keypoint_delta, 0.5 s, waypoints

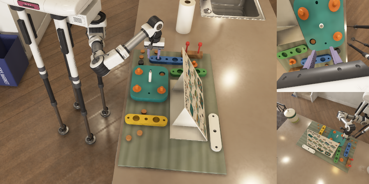R 97 1050 1182, 1 100 0, -100 1 8, 45. Base. Camera 1226, 1 76 65, 100 -1 0

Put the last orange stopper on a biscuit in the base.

R621519599 B500500500
